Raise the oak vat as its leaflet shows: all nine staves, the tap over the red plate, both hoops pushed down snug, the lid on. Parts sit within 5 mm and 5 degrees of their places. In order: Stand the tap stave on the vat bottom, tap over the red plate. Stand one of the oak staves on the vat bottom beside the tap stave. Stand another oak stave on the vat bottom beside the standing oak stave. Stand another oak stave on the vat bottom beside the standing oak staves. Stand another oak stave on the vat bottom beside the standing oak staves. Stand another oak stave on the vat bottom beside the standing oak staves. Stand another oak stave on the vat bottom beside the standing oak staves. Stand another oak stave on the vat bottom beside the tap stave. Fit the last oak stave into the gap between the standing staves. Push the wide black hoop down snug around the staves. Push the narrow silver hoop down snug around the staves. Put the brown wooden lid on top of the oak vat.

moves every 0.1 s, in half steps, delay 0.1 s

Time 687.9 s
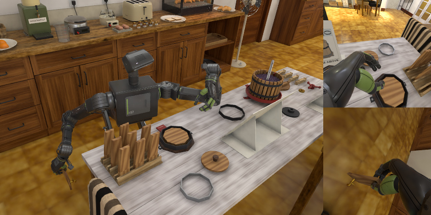C533 R353811529508589546416531455007t517537625i522560622m504558619r490540566l479539560e356754595 L556677527436571470448489584034t515478624i524429626m507428625r490460566l479461560e592706597

R446494435492490517500
R444492435492490517500
R450492439491492515500
R457492445492494512500e486490465
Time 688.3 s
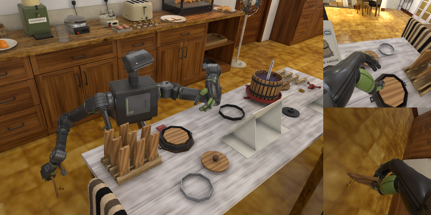C533 R341810515495591541416519448007t517537625i522560622m504558619r490540566l479539560e352753585 L556677527436571470448489584034t515478624i524429626m507428625r490460566l479461560e592706597

R468494460493494510500
R479494472494496507500
R489494485
R496496495499500503500
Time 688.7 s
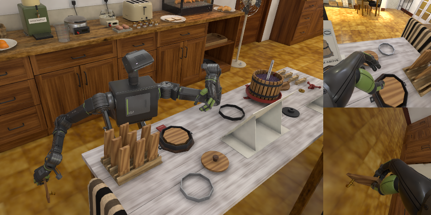C533 R334809507488592537417511445007t517537625i522560622m504558620r490540566l479539560e350751579 L556677527436571470448489584034t515478624i524429626m507428625r490460566l479461560e592706597

L502502499
hold
hold
hold
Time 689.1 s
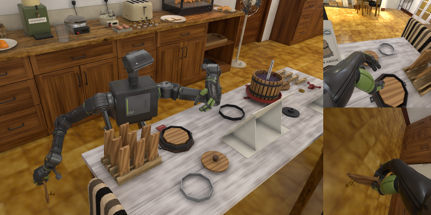C533 R334809507488592537417511445007t517537625i522560622m504558620r490540566l479539560e350751579 L556677527436571470448489584034t515478624i524429626m507428625r490460566l479461560e592707597

hold
R503496501
hold
hold
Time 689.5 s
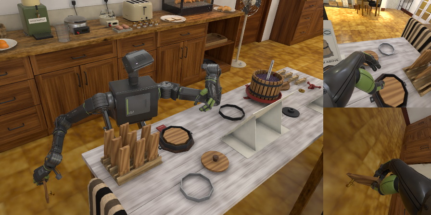C533 R334809507488592537417511445007t517537625i522560622m504558620r490540566l479539560e350751579 L556677527436571470448489584034t515478624i524429626m507428625r490460566l479461560e592707597

hold
R502496499 L502498499
R502492499e499492498 L502492499e501492502
R501484497e499484498 L502486499e501484502
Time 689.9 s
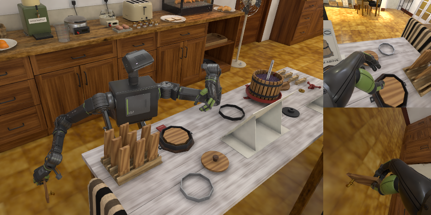C533 R334809507488592537417511445007t517537625i522560622m504558620r490540566l479539560e350751579 L556677527436571470448489584034t515478624i524429626m507428625r490460566l479461560e592706597

R499476498e499478498 L502480499e501478502
R500472500e500472500 L502474499e500474500
R500464500e500466500 L502466499e500466500
R502458499e500460500 L502460499e500460500
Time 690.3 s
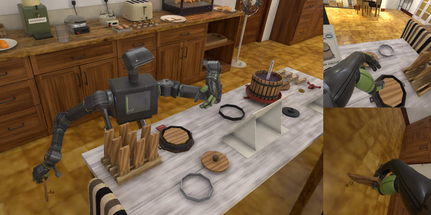C533 R334804507487592537417511445007t517537625i522560622m504558620r490540566l479539560e350747579 L556672527436571470448489584034t515478624i524429626m507428625r490460566l479461560e592702597

R502452499e500458500 L502456499e499456498
R502446499e498454501 L502450499e498452496
R500446500e498454501 L502448499e498450496
R500450500e500456500 L502452499e499452498
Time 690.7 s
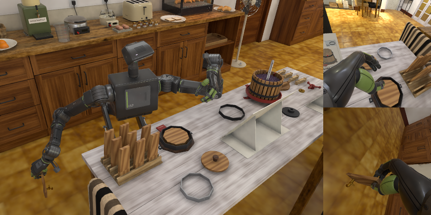C533 R334794507487592536417511445007t517537625i522560622m504558620r490540566l479539560e350738579 L556662527436571470448489584034t515478624i524429626m507428625r490460566l479461560e592693596

R503454501e500456500 L502456499e499456498
R502456499e500456500 L504458498e500458500
R502456499e499456498 L504458498e501458502
R502454499e499458498 L503458501e501456502
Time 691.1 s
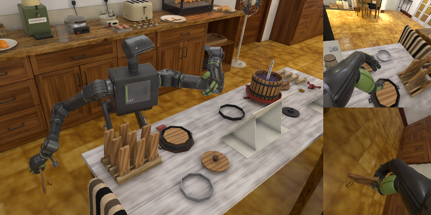C533 R334784507488592537417511445007t517537625i522560622m504558620r490540566l479539560e350728579 L556652527436571470448489584034t515478624i524429626m507428625r490460566l479461560e592683596

R500456500e500460500 L503460501e500460500
R500456500e500460500 L502458499e499458498
R502458499e500460500 L502460499e499458498
R502458499e500460500 L502460499e500460500
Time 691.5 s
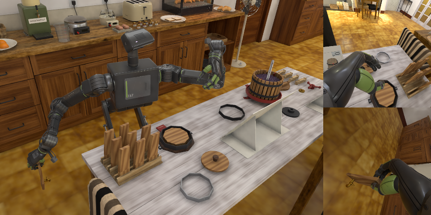C533 R334775507488592537417511445007t517537625i522560622m504558620r490540566l479539560e350719579 L556643527436571470448489584034t515478624i524429626m507428625r490460566l479461560e592674596

R502458499e500460500 L502462499e500460500
R500458500e500460500 L502460499e501460502
R500460500e500460500 L503460501e500460500
R500458500e500460500 L503460501e500460500
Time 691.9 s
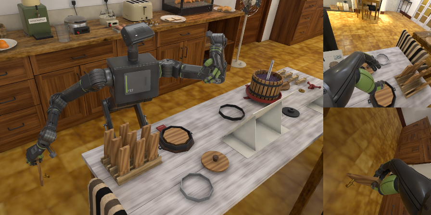C533 R334767507488592537417511445007t517537625i522560622m504558620r490540566l479539560e350711579 L556635527436571470448489584034t515478624i524429626m507428625r490460566l479461560e592665596

R503458501e500460500 L502462499e500460500
R502458499e500460500 L502460499e500460500
R502456499e500458500 L503456501e499458498
R502454499e500458500 L503456501e500456500
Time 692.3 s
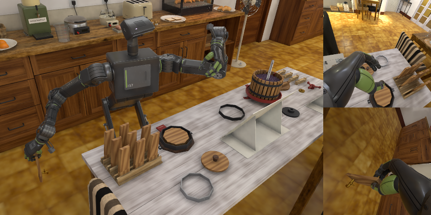C533 R334758507488592537417511445007t517537625i522560622m504558620r490540566l479539560e350702579 L556626527436571470448489584034t515478624i524429626m507428625r490460566l479461560e592657596

R500456500e500458500 L502460499e501458502
R500456500e500458500 L502458499e500458500
R501456502e500458500 L500458500e500458500
R503454501e500458500 L501456502e500458500
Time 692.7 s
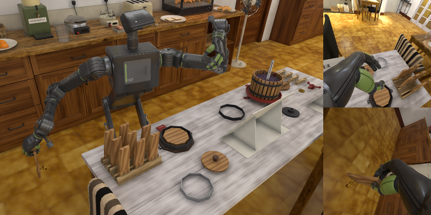C533 R334749507488592537417511445007t517537625i522560622m504558620r490540566l479539560e350693579 L556617527436571470448489584034t515478624i524429626m507428625r490460566l479461560e592648596

R502454499e499458498 L503456501e499456498
R502456499e499458498 L503458501e500458500
R500458500e500458500 L502460499e500460500
R500456500e500458500 L503460501e500458500
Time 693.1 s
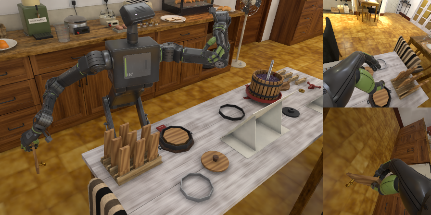C533 R334740507488592537417511445007t517537625i522560622m504558620r490540566l479539560e350684579 L556608527436571470448489584034t515478624i524429626m507428625r490460566l479461560e592638596

R500456500e500458500 L501458502e500458500
R503456501e500458500 L501458502e500458500
R501454502e500458500 L503456501e500456500
R501456502e500458500 L503458501e500458500
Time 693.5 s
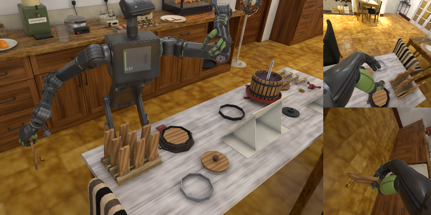C533 R334731507487592537417511445007t517537625i522560622m504558620r490540566l479539560e350675579 L556599527436571470448489584034t515478624i524429626m507428625r490460566l479461560e592630596

R500456500e499458498 L501458502e500458500
R502458499e499460498 L501460502e500460500
R502458499e500462500 L503460501e500460500
R501460502e500462500 L503462501e500462500
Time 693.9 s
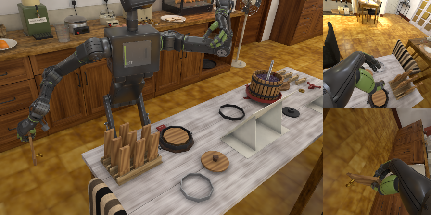C533 R334722507488592537417511445007t517537625i522560622m504558620r490540566l479539560e350666579 L556590527436571470448489584034t515478624i524429626m507428625r490460566l479461560e592621596

R501462502e502462499 L501464502e501464502
R501468502e502462499 L501470502e502468505
R500476500e502472499 L501478502e502476505
R500484500e500484500 L501486502e501486502
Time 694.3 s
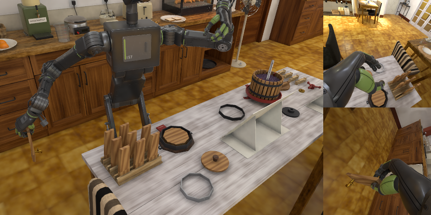C533 R334715507487592537417511445007t517537625i522560622m504558620r490540566l479539560e350658579 L556583526436571470448489584034t515478624i524429626m507428625r490460566l479461560e592613597

R501490502 L501492502
hold
hold
hold
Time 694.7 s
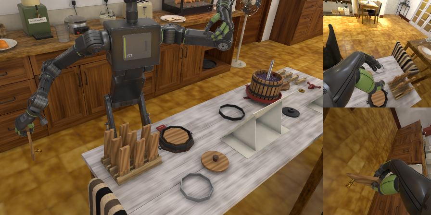C533 R334714507488592537417511445007t517537625i522560622m504558620r490540566l479539560e350656579 L556582526436571470448489584034t515478624i524429626m507428625r490460566l479461560e592611597

R507486486502496499500 L503514501
R514476467503492497500 L505534498
R526462446504486494500 L506558493
R535448431505482491500 L507578490
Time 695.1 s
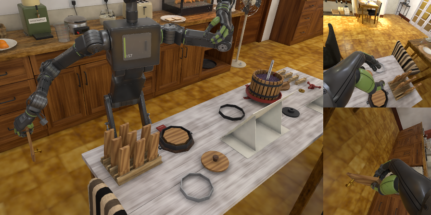C533 R336712502488592538420513442007t517537625i522560622m504558620r490540566l479539560e350656576 L557587526436571470448489584034t515478624i524429626m507428625r490460566l479461560e593614599

R541440422506480489500 L509594491
R546438417506480489500e494466415 L510600493
R552438421505480491500 L510600493
R558436425503482492500 L508600494
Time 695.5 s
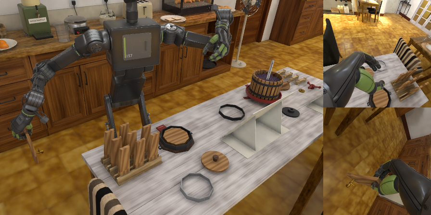C533 R345700485489591540430522431007t517537625i522560622m504558620r490540566l479539560e348651560 L558608523436571470448489584034t515478624i524429626m507428625r490460566l479461560e594625609

R567438434504484494500 L509600496
R575436442502486495500 L507596497
R581438452502488495500 L508594494
R587438460500490496500 L506594493
